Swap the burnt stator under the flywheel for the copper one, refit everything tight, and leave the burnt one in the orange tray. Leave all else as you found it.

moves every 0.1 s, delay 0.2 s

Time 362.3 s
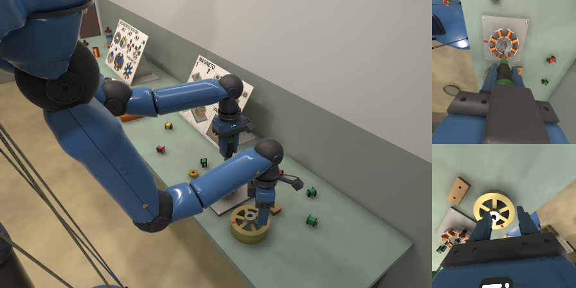C536 R533688413500600499497499400055e464641376 L510666460500600500590500544030e431609446

L500504500500532500500
L500500500500488500500
L500500500500476500500
hold
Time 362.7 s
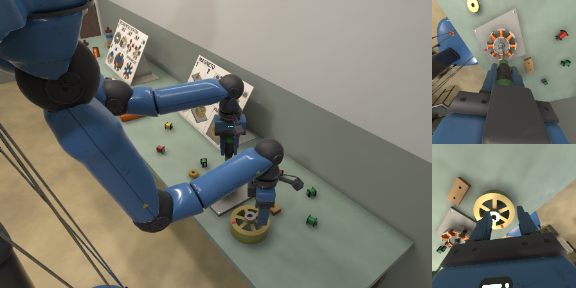C536 R533688413500600499497499400055e464641376 L510666460500600500600500501030e431608446

L500500500
hold
L500498500500497500500
L500494500500493500500
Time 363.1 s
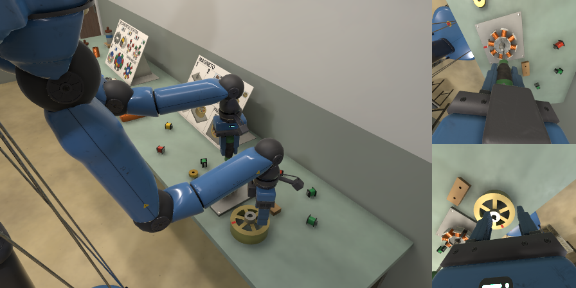C536 R533688413500600499497499400055e464641376 L510666460500600500598500521030e431608446

R497501504500499500500 L500485500500492500500
R491502512500496500500 L500474500500494500500
R485502518501494500500 L500459500500496500500
R482502518501493499500 L496457499
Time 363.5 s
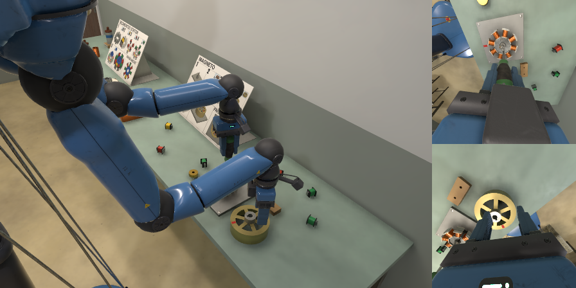C536 R533689415500600499498499400055e463641376 L510665460500600500596500529030e430609446

R486502514500495499500 L493473505500502499500
R495501507500498500500 L491492517500505498500
L486510530501508497500
L480518541502511495500
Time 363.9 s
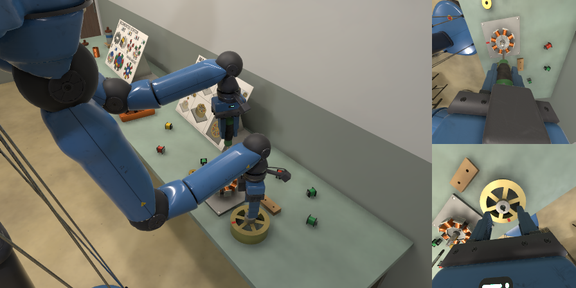C536 R526690421501600499507499400055e461641377 L508649462502600500596498529030e432607447

R500500501 L471520545503513494500
L465518544504513493500
L462515540505513493500
L460513537506513495500
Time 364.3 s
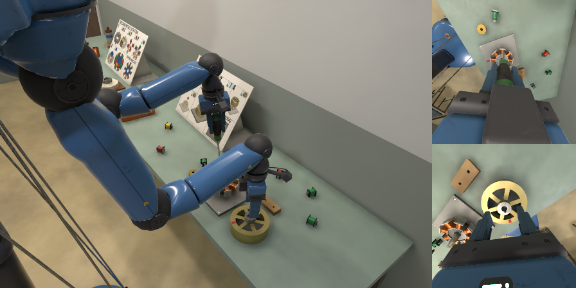C536 R527690422500600499507499400055e461642377 L499657480510599502599490512030e421618453

L458512534507513495500
L457511531507513495500
L454508528508512497500
L452505525509512497500
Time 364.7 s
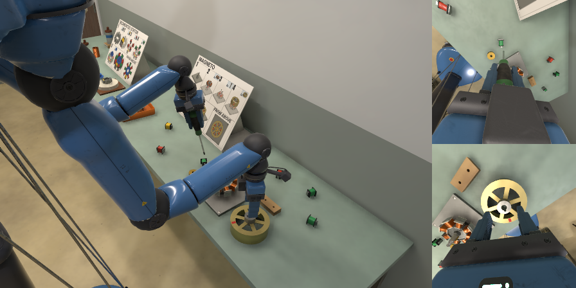C536 R527690422500600500507500400055e461641377 L480663496521597508597480490030e404630456

L450503521510512497500
L449500517510512498500
L449497513511512499500
L450495509512512500500
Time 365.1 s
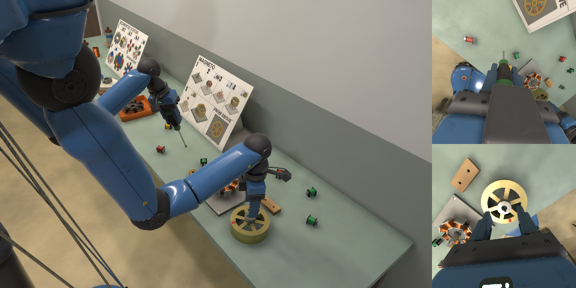C536 R527690422500600500507500400055e461642377 L456665507529594518592478467030e381641451

L451493506512512501500
L451491503512511501500
L451489500512510502500
L453486497513510503500
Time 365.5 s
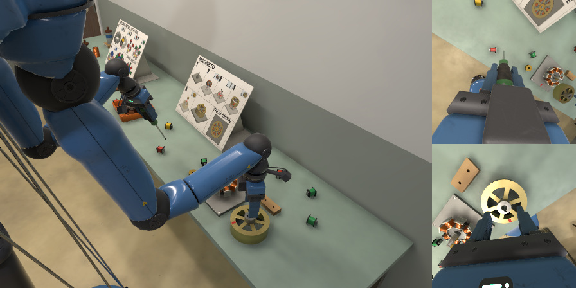C536 R527690422500600500507500400055e461642377 L436662510533590528585485449030e369644444

L461487496511508503500
L474490496507505502500
L486495498504503502500
hold
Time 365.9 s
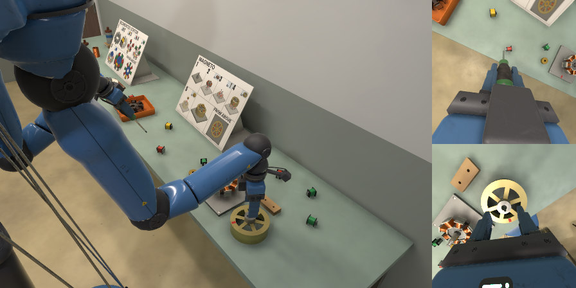C536 R527690422500600500507500400055e461642377 L418657509534586538577497437030e357645431

L500500500
hold
L500499500
hold
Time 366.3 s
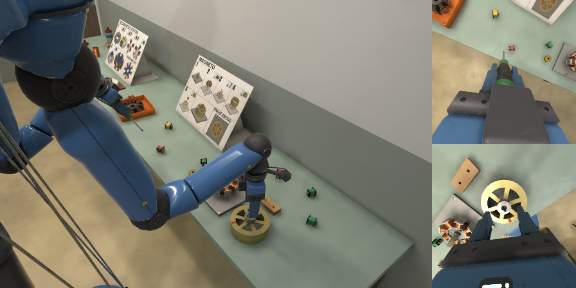C536 R527690422500600500507500400055e461642377 L415656508534585540576500435030e355645428

hold
hold
hold
R500506500
R499514499
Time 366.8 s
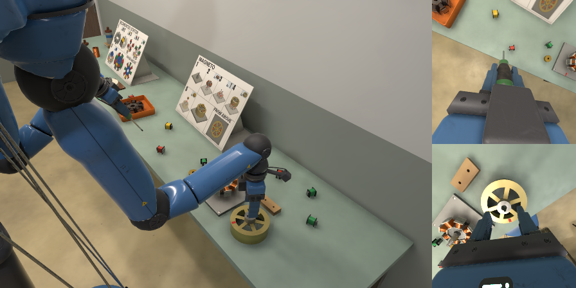C536 R527690422500600500507500400055e461642377 L415656508534585540576500435030e355645428

R499520498
R500523499
R500520500
R499514500
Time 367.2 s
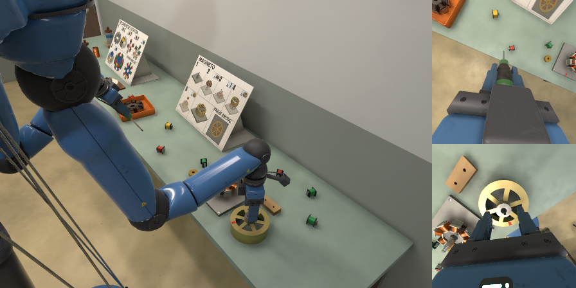C536 R527696422500600499507499400055e461642377 L415656508534585540576500435030e355645428

R499507500
hold
hold
R500499499500500500460
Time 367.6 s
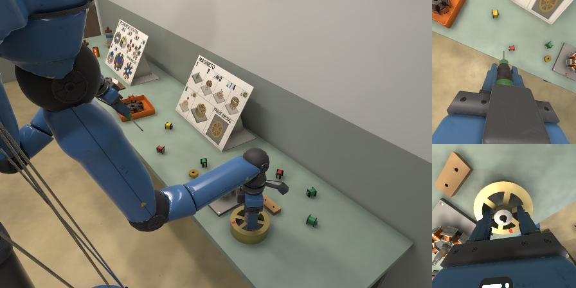C536 R526702422500600499507499400055e460642377 L416656508534585540576500435030e355645428

R500500499500500500460
R500500500500500500460
hold
R500499500500500500461
hold
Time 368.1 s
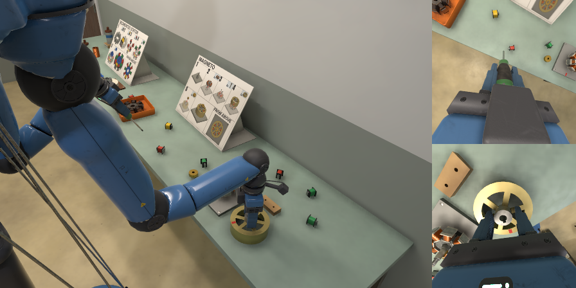C536 R526702421500600500507499400039e460642377 L415656508534585540576500435030e355645428

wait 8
R501499499
hold
hold
hold
R500491500
R500480500
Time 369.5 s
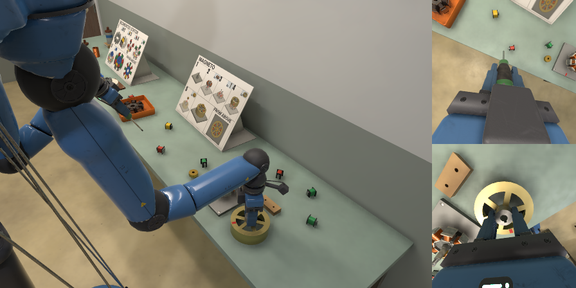C536 R527702421500600500507500400035e461642377 L415656509534585540576500435030e355645428

R500464500
R499451501
R498447506500498500500
R496451513500496500500
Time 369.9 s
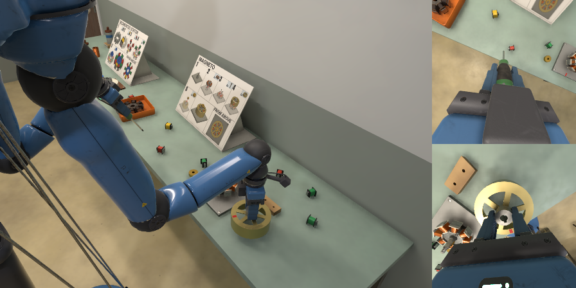C536 R527692421500600499507499400035e461642377 L416656508533586540576500435030e355645428

R493463526500493500500
R490476539501490500500
R484486547501488500500
R479491550500486500500
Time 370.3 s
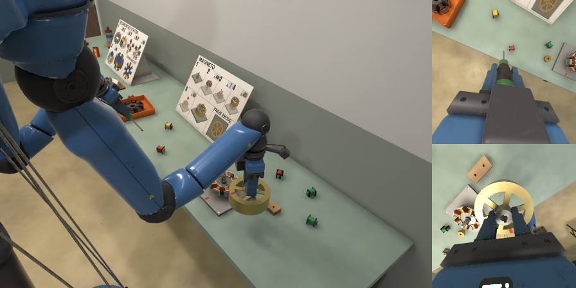C536 R524674430500600499515499401035e464640381 L416656508534585540576500435030e355645428

R476492550500486500500
R474493548501487500500
R475495541501489500500
R478499531500491500500
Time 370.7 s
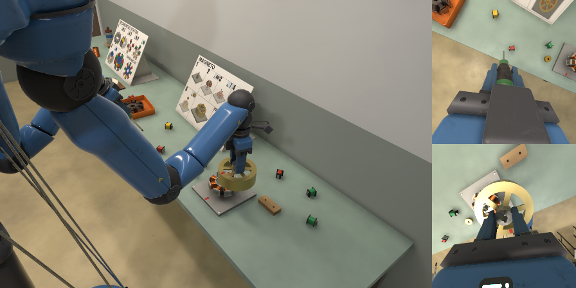C536 R514672454500600499537499407035e466636394 L416656509534586540576500435030e355645428

R487513518500494500500
R495526507
R498527500
R500519498
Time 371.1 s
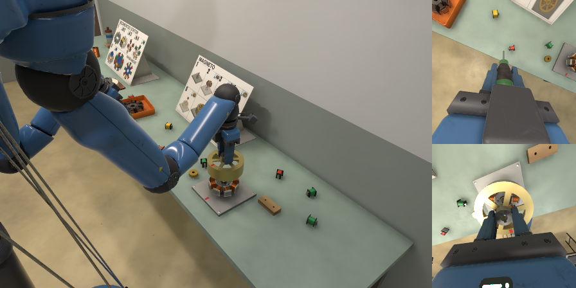C536 R507676463500600499545499411035e464634399 L415656509534586539576500435030e355645428

R500508498
R500500499
hold
hold
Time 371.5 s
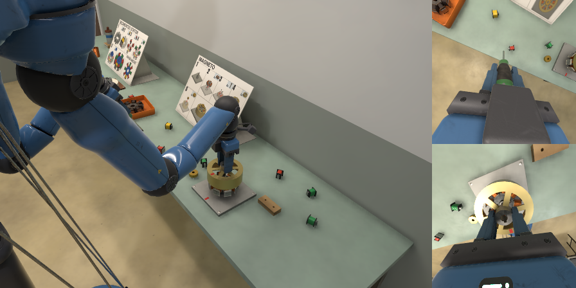C536 R508684463500600499545499411035e463635397 L416656509534586540576500435030e355645428

hold
hold
R499499499
R498501499
R498502499
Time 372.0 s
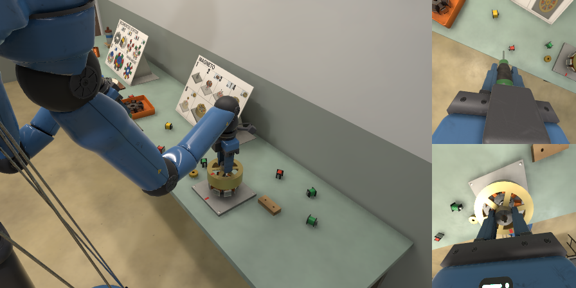C536 R508684463500600499545499411035e463635397 L416656509534586539576500435030e355645428

R498502500
R499503500
R500503499
R500502499
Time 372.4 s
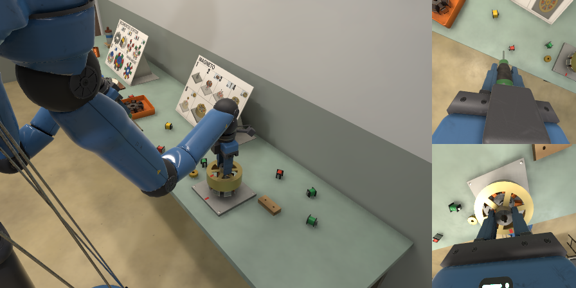C536 R507687463500600499545499411035e463635397 L416656509534586539576500435030e355645428

R499502499
R499503500
R499503500
R500503499
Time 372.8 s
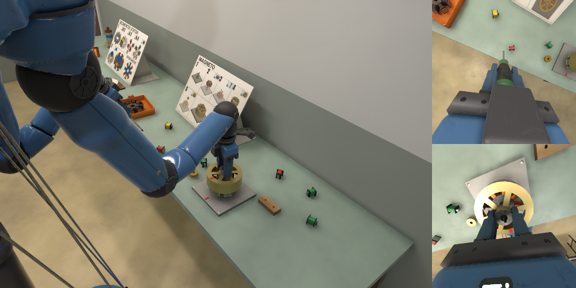C536 R507689463500600499545499411035e463636397 L416656509534586539576500435030e355645428

R500503499
R500502499
R500502499500499499500
R500503499
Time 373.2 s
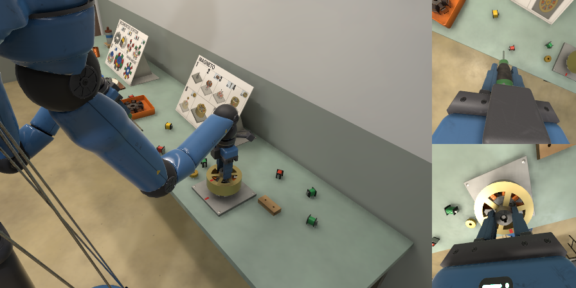C536 R507692463500600499545500411035e463636397 L416656509534586539576500435030e355645428

R500503499
R500502499
R500502499
R500503499
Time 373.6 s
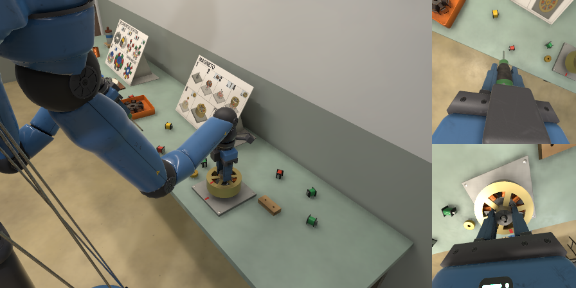C536 R507694463501600500546499411035e463636396 L416656509534586539576500435030e355645428

R500503499
R500501499
hold
R500502499
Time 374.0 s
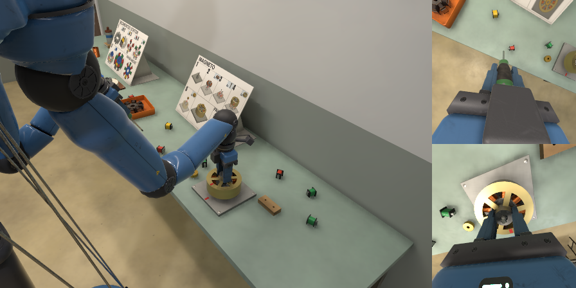C536 R507696463501600500546500411035e463636396 L415656508534585540576500435030e355645428

hold
R500498500500500500500
R500498499
hold
hold
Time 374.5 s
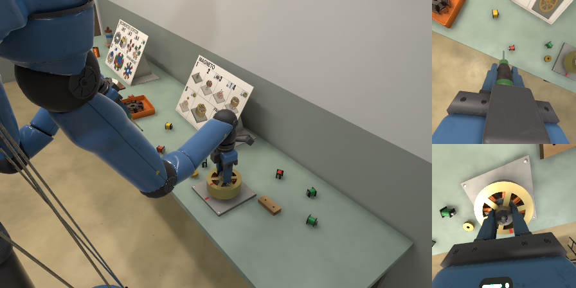C536 R507696463500600500546500411035e463636396 L416656509534586539576500435030e355645428

hold
hold
R500499499
R500502499500500500517
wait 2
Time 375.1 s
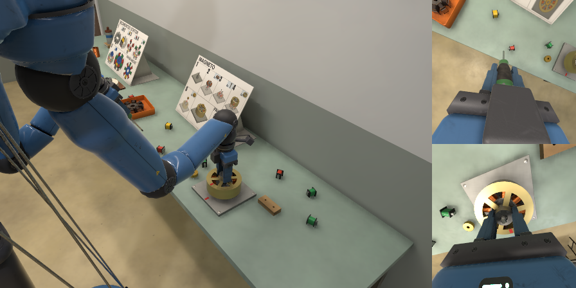C536 R507696463501600500546500411035e463636396 L415656509534585540576500435030e355645428

hold
hold
hold
hold
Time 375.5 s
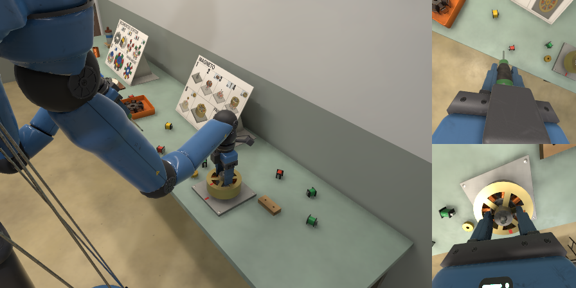C536 R507696463501600500546500411052e463636396 L415656508534585540576500435030e355645428

hold
R500493499
R500484499
R500473501
R497469503500499500500
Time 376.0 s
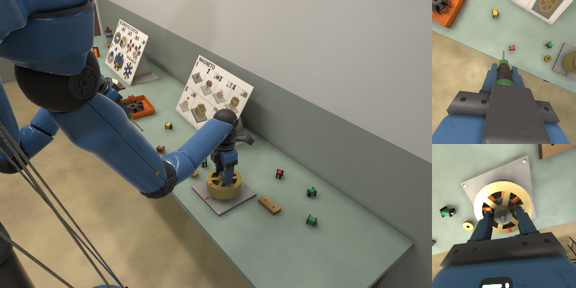C536 R507693463501600500546500411052e463636396 L415656508534585540576500435030e355645428

R490477510500496500500
R482489519500493500500
R472498529499489501500
R464504534499487501500
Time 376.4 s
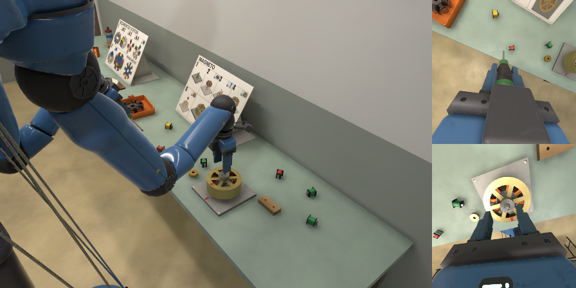C536 R504683466501600500550500413052e462635398 L415656508534585540576500435030e355645428

R460505535500486500500
R460506532501486500500
R466513524501489500500
R475524516500492500500
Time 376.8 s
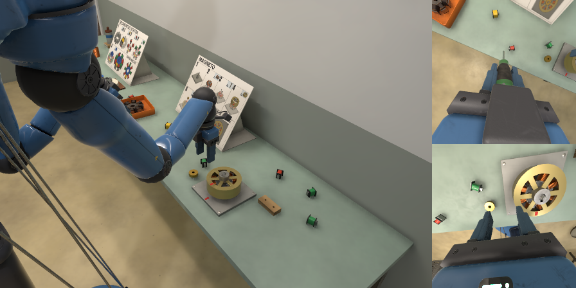C536 R488685480500600499566499425052e459632406 L415656509534586540576500435030e355645428

R487533508
R496538502501498501500
R500532499
R501520499
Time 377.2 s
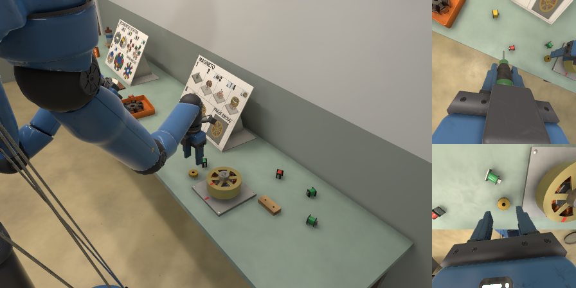C536 R479697486500600499573499432052e455630411 L415656508534585540576500435030e355645428

R501509499
hold
hold
hold
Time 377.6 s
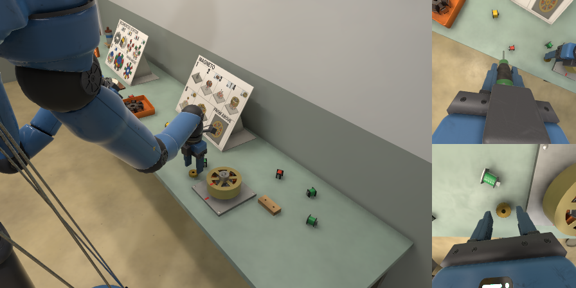C536 R479705486500600500574500433052e456629412 L416656508534585540576500435030e355645428

hold
R499504500
R499509499
R498513499
R498516500
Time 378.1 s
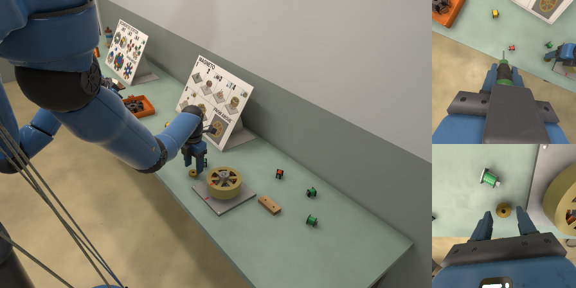C536 R479705486500600500574500432052e456629412 L415656508534585540576500435030e355645428

R499514500
R500510499
hold
R500501500
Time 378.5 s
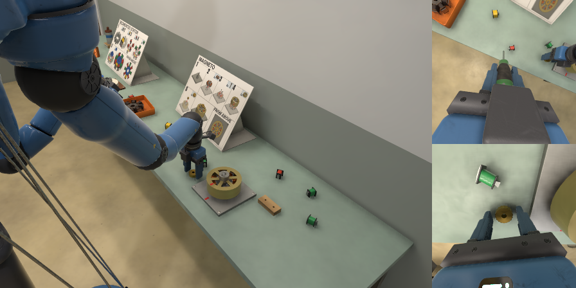C536 R478712486500600500574500432052e456628414 L415656508534585540576500435030e355645428

R500500500500500500460
R500499500500500500460
R500499500500500500460
R500500500500500500460
